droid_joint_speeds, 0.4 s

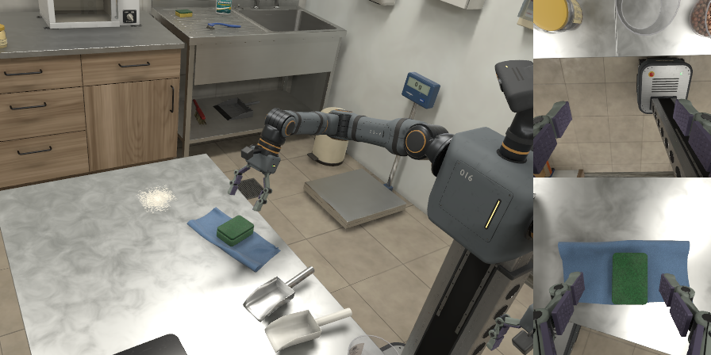R joints 12 72 109 76 -80 3, 523 -393 138, 44 14 -89, 29 -96 -1, 83. L joints 0 137 117 134 -71 19, 402 336 239, 0 0 -100, 0 -100 0, 106. Torso joints 692. Camera 1118 483 900, -50 -67 -54, -84 52 14

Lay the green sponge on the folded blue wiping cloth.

done
